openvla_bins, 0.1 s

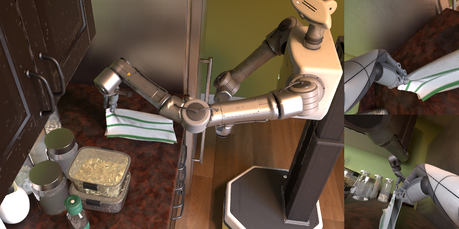R -3 8 1523, -89 41 20, -46 -78 -43, 0, tips 17 43 134, 18 56 136, 7 48 68, -11 47 60. L -253 -29 1575, -17 76 62, -1 63 -77, 0, tips 17 -43 135, 26 -54 136, 6 -51 135, -11 -51 131. Camera 2099, 1 -73 -69

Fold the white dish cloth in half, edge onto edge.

130 127 140 123 127 129 0 128 128 128 128 128 128 128 128 128 128 128 128 130 127 140 126 127 129 0 128 128 128 128 128 128 128 128 128 128 128 128
